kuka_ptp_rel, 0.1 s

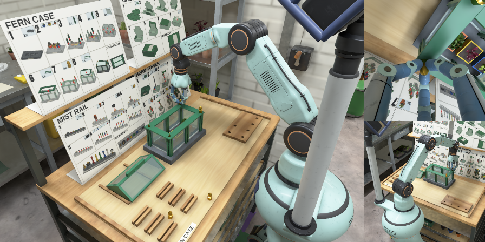R joints 13 37 77 1 61 -105, 577 -136 163, 0 0 -100, -2 100 0, 7, tips 0 -12 145, 9 6 146, -11 6 146. Torso joints 321. Base. Camera -25 793 810, 44 -69 -57, -84 -54 0

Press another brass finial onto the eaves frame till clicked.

PTP_REL {A1 0.00, A2 0.05, A3 -0.05, A4 0.00, A5 0.01, A6 0.00}
GRIP(17.1)
SET_thumb({thumb_x 0.0, thumb_y -2.9, thumb_z 1.0})
SET_index({index_x 2.9, index_y 1.9, index_z 3.0})
SET_middle({middle_x -2.9, middle_y 1.0, middle_z 3.0})
